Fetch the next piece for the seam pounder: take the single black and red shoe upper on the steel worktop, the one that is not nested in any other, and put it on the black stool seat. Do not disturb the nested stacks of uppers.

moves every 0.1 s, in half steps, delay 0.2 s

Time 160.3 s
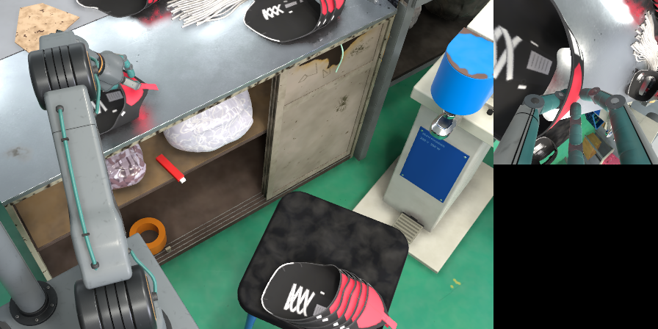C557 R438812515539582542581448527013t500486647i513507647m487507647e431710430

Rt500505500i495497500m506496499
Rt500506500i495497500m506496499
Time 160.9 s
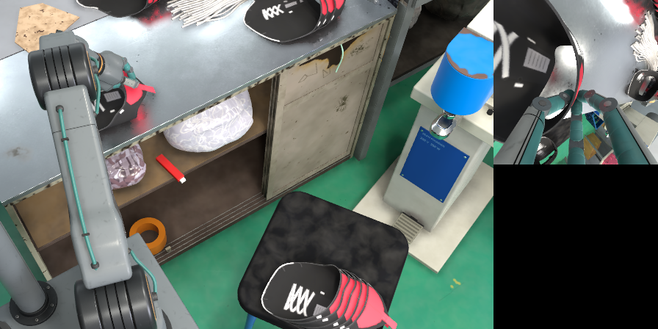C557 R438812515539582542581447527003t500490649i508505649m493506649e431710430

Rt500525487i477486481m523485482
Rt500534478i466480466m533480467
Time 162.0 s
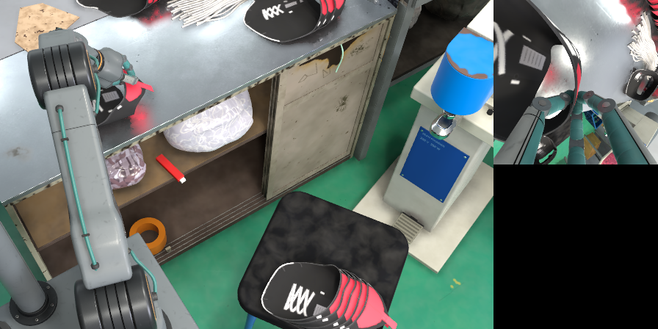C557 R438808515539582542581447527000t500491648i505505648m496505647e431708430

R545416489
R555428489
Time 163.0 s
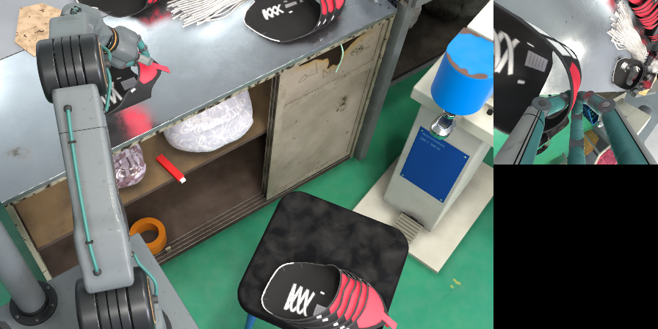C557 R449790513540582542581447526000t500491648i505505648m496505647e438695422

hold
R525498487500504502500
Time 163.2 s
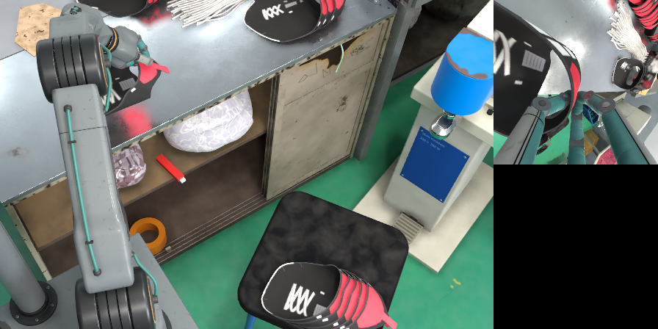C557 R449790513540582542581447526000t500491648i505505648m496505647e438695422

R551498473500510502500
R580498457500516502500
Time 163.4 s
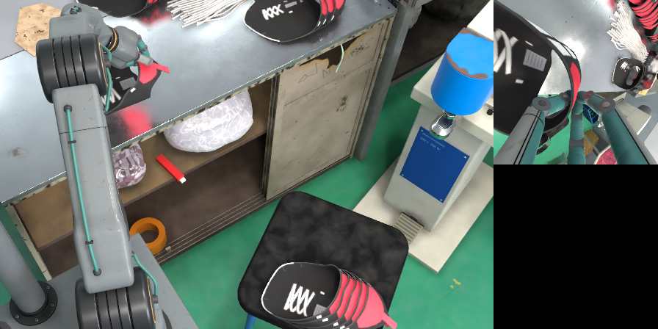C557 R449790513540582542581447526000t500491648i505505648m496505647e438695422

R595496447500520502500
R611498438498524502500
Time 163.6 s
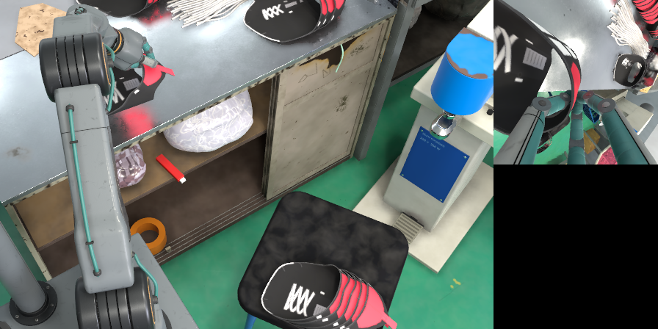C557 R453789511540582541582448524000t500491648i505505648m496505647e440694422

R622498433498526502500
R628502429498528500500
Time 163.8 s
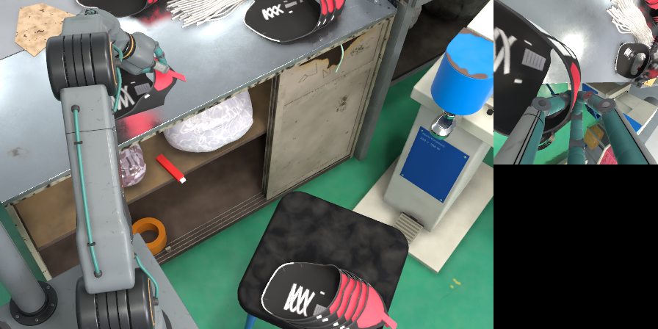C557 R461789507542582538583448519000t500491648i505505648m496505647e443692420

R632502428498528500500
R632506426500528500500
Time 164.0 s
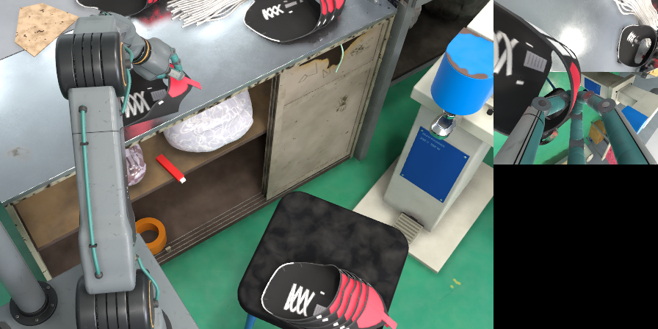C557 R471790502544583535585449513000t500491648i505504648m496505647e448690419

R632508426500528500500
R630512427500528500500
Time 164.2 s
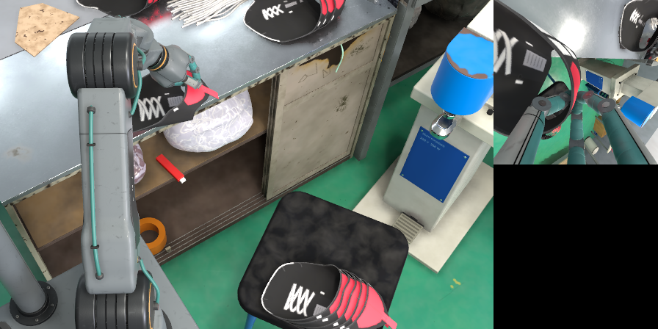C557 R482790496547583531586449507000t500491648i505504648m496505647e452688417

R630514429498528500500
R630518429498526500500
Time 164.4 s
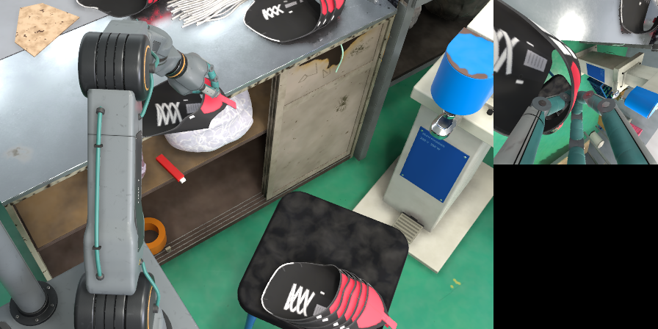C557 R492791491549583528586449500000t500491648i505504648m496505647e457686415

R630524427498526500500
R630528429500526500500
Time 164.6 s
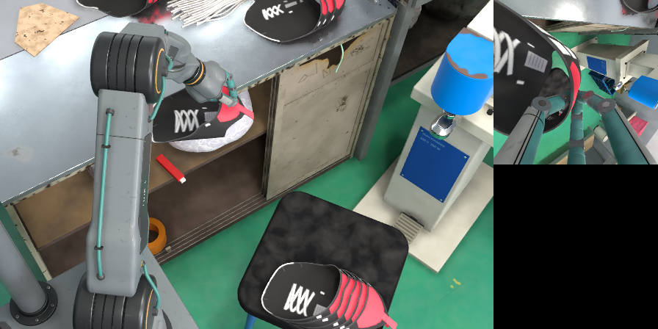C557 R500792487550583525586449496000t500491648i505504648m496504647e462685414

R628532429500526500500
R628536429500526500500
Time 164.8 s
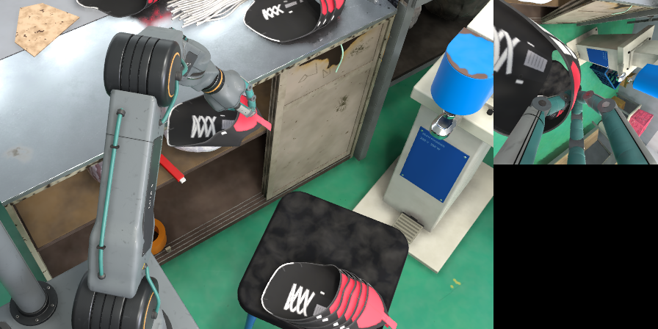C557 R513794480552583520585449489000t500491648i505504648m496504647e468686414

R626540429500524500500
R624546431500524498500
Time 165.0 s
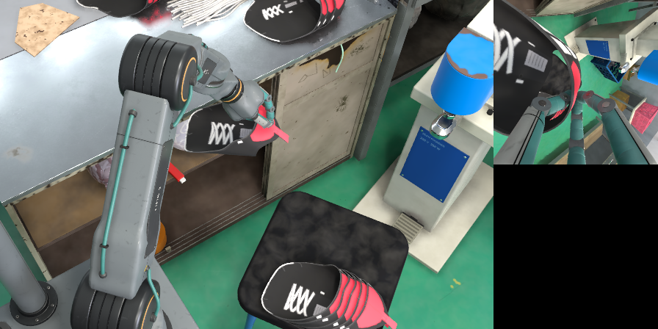C557 R521796476553583517585449484000t500491648i505504648m496504647e473687413

R622550431500524498500
R620558433500522498500
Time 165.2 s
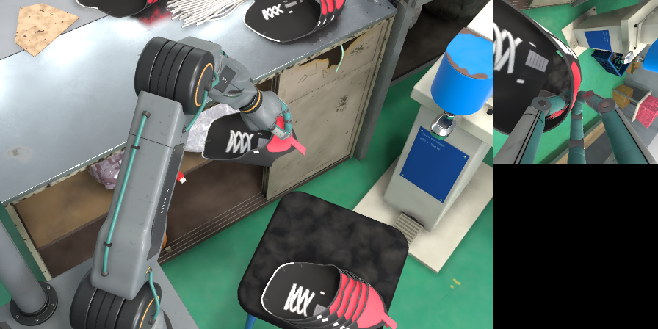C557 R534801469554583512583449477000t500491648i505504648m496504647e479688413

R618564433500522498500
R615572435500520498500
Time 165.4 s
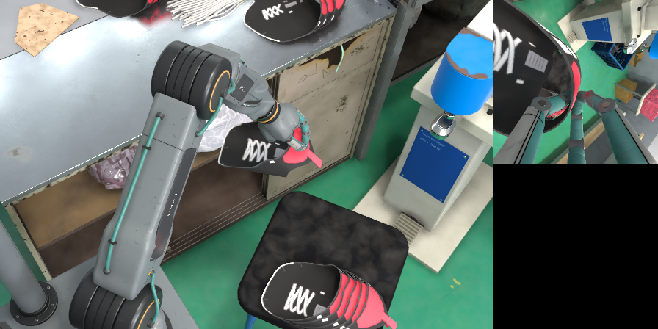C557 R541804465555583509582449473000t500491648i505504648m496504647e486691413

R609580438502520498500
R603588440502518498500
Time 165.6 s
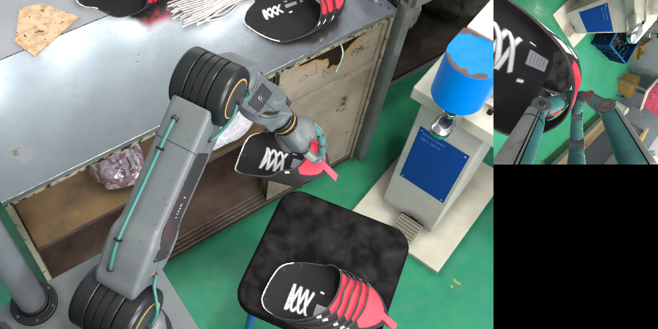C557 R551809460556583506580449468000t500491648i505504648m496504647e492695414

R599596442502518498500
R591604447500516498500
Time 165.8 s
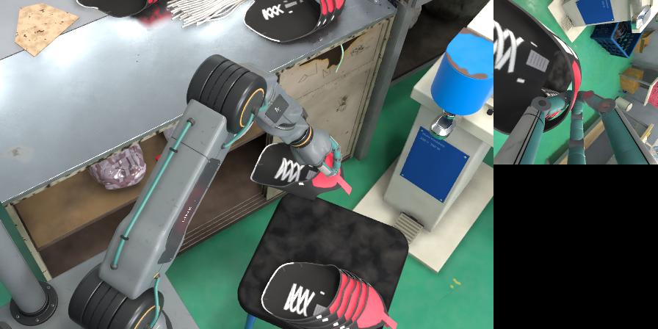C557 R562817454556583502577448462000t500491648i506504648m496504647e499700414

R584612453500514498500
R572622458500512498500m534478464
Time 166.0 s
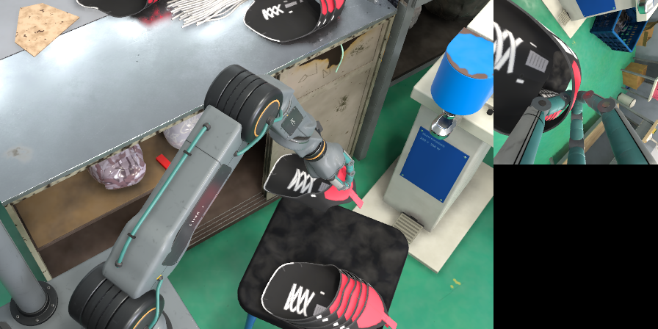C557 R568823451557582500575448459000t500491648i506504648m496504647e506706415

R562628464502510498500
R548630471502508500500
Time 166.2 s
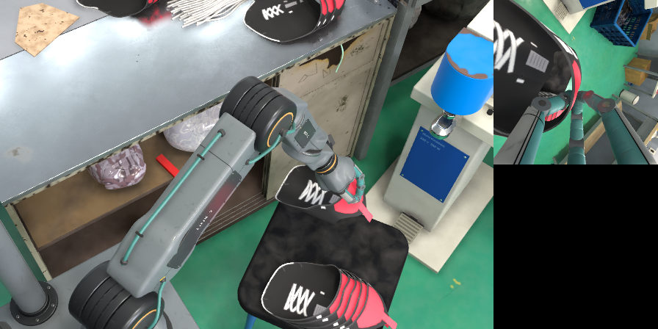C557 R576831447557582497573448456000t500491648i506504648m496504647e512714415

R537626478
R525618485
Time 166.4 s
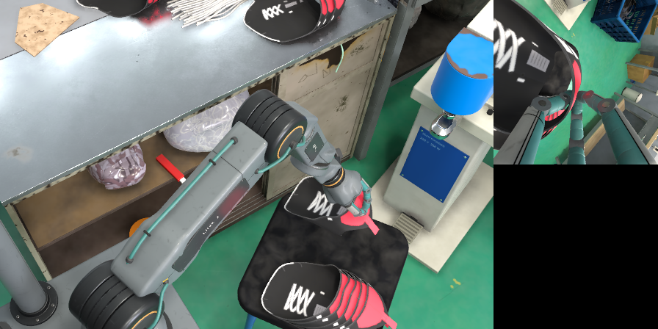C557 R582844443557582495571448454000t500491648i506504648m496504647e517723416

R517608489500502498500
R510596493
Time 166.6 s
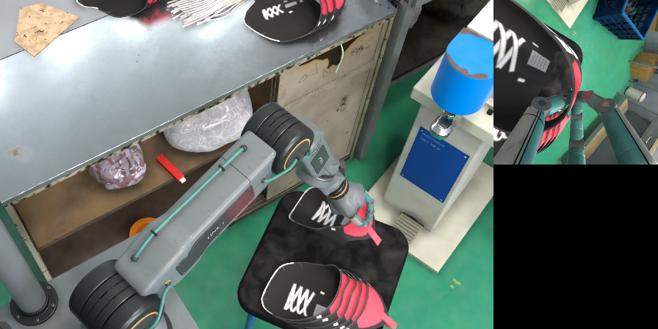C557 R585855442557582495571448452000t500491648i506504648m496504647e521733416

R506584496
R504568496
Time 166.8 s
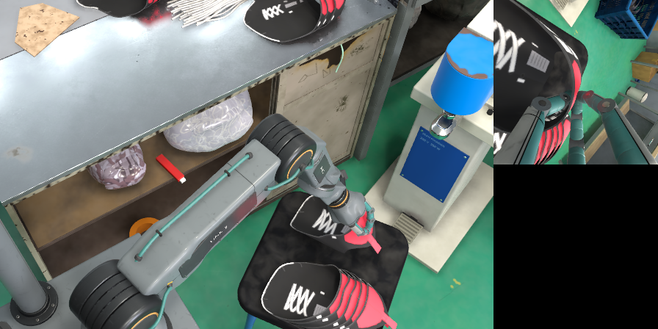C557 R587863441557582494571448452000t500491648i506504648m496504647e523741417

R502554498
R500534498
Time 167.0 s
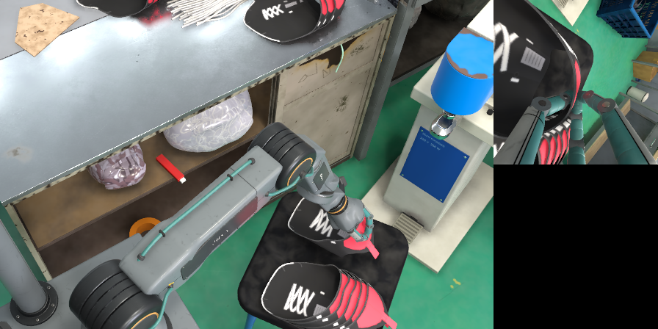C557 R587870441557582494570447452000t500491648i506504648m496504647e524748417

hold
hold
